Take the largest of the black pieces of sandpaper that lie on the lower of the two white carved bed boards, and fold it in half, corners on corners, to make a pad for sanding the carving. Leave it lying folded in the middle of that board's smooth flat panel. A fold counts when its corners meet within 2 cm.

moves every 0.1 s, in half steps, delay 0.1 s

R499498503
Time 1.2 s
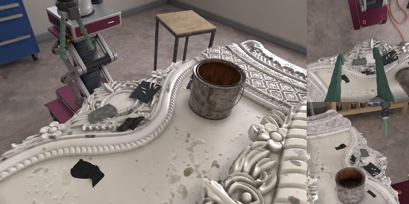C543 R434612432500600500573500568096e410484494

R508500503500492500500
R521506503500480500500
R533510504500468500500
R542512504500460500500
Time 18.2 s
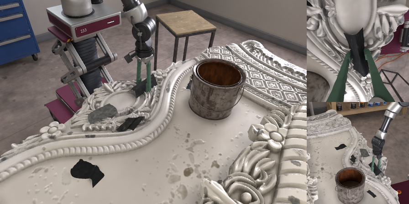C543 R495658443500600500425500567039e446521469

R497512504500500500490
R497512504500500500490
R497510504502500499490
R497510504502500499490
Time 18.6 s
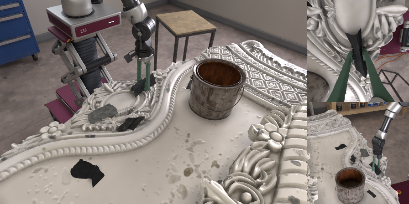C543 R495658443500600500425500566024e445521469

R497510504500500500500
R496512504500500500491
hold
hold
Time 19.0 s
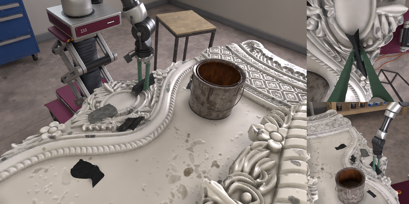C543 R494658443500600500425500566012e445521469

R496510502
R496510502500500500494
R496510502500500500494
hold
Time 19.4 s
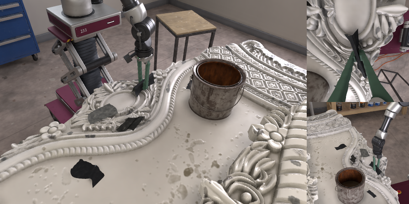C543 R494658443500600500425500566004e445521469

hold
R496512502
hold
hold
R496510502
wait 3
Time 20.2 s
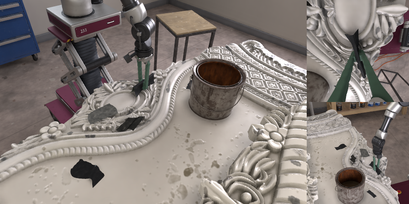C543 R494658443500600500425500566004e445521469

hold
hold
R496512502
hold
hold
R496510502
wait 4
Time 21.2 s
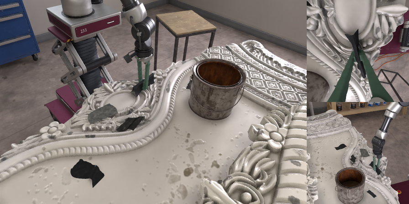C543 R494658443500600500425500566004e445521469

hold
R496512502
hold
hold
R496510502
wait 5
R496512502
hold
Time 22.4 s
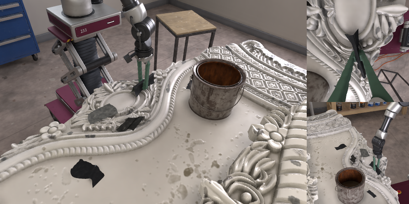C543 R494658443500600500425500566003e445521469

hold
R496510502
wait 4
R496512502
hold
hold
R496510502
hold
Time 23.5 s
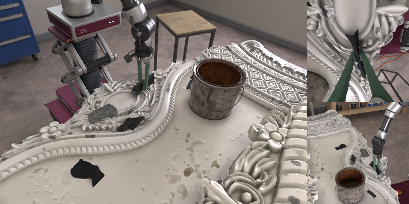C543 R494658443500600500425500566003e445521469

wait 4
R496512502
hold
hold
R496510502
hold
hold
R497496504500498500520
R496494502501498502540
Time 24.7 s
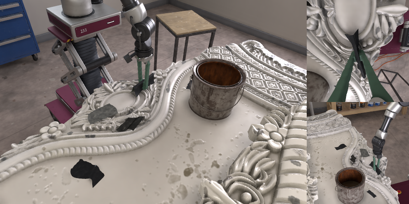C543 R494658443500600500425500566003e445521469

R498486501500498500540
R499478503500500500528
R499466503
R498460501
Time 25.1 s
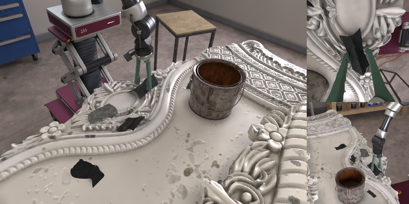C543 R494655444500600500424499565057e444518470

R498472501
hold
hold
hold
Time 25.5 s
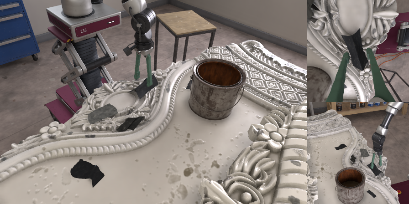C543 R494651444500600500424500565057e442516471

hold
R486498480499496498495
R471500461499490498489
R466506454500490500500
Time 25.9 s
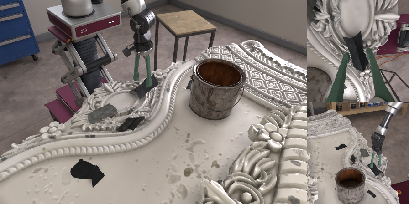C543 R491651439500600500422500563047e439516469

R470510461498492501497
R480510478
R488506490
hold
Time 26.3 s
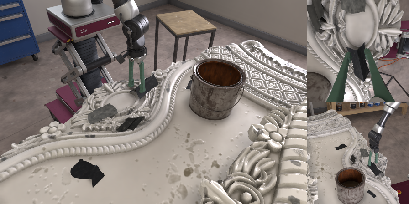C543 R487653433500600500420500560044e436519466

R498498501499500498488
R499494503
R499492503500500500486
R499490503
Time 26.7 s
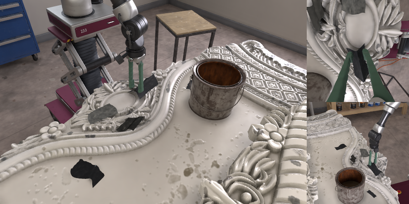C543 R487652433500600500420500560020e436519466

R499488503500500500489
R496488502
R498490501500500500497
R499494503
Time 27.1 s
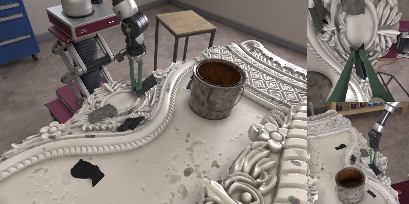C543 R487650433500600500420500560003e435517466

R499496503500500500506
hold
R498498501500500500495
hold
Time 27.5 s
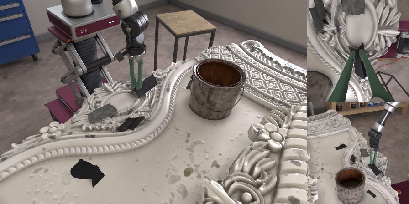C543 R487650433500600500420500560006e435517466

hold
hold
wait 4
R499498503499500498540
R497502504499500498540
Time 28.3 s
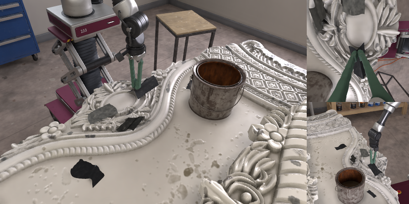C543 R487650433500600500420500560000e435517466

R496510502500500500540
R498516501500500500523
R499514503
R499506503
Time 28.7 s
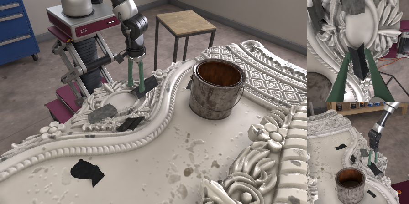C543 R487653433500600500420500560044e436519465

R499502503
R498500501
hold
R498498501500500500503
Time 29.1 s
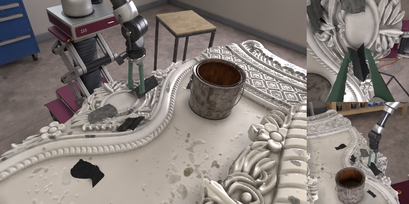C543 R487654433500600500420500560044e436519465

R499498503500500500503
R499498503500500500496
R499496503500500500482
hold
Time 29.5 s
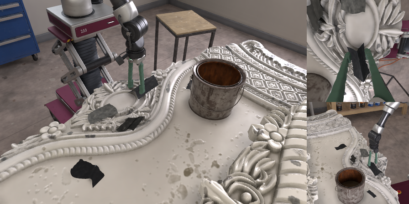C543 R487654433500600500420500560037e436520465

hold
hold
R496498502498500501487
hold
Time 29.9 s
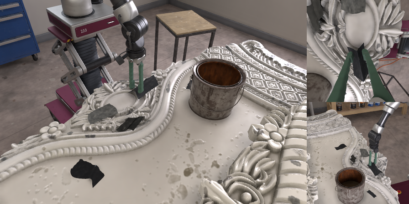C543 R487653433500600500420500560017e436519465

hold
hold
R499498503499500498491
R499494503
